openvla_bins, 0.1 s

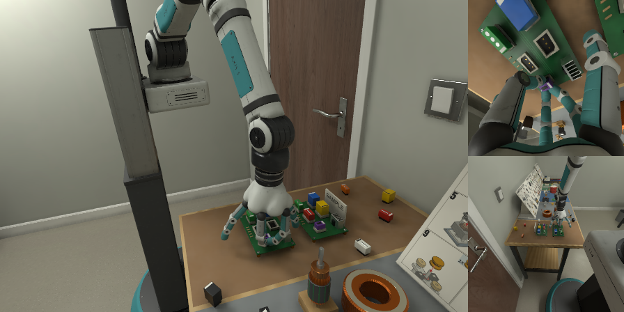R 73 188 614, 0 92 39, 25 38 -89, 10, tips 0 -14 145, 89 -29 145, 7 11 145, -7 11 145, -90 -29 145. Base. Camera 458, -8 -91 -40

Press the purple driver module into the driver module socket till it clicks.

128 127 128 128 128 128 16 128 128 128 128 128 128 128 128 128 128 128 128 128 128 128 128 128 128
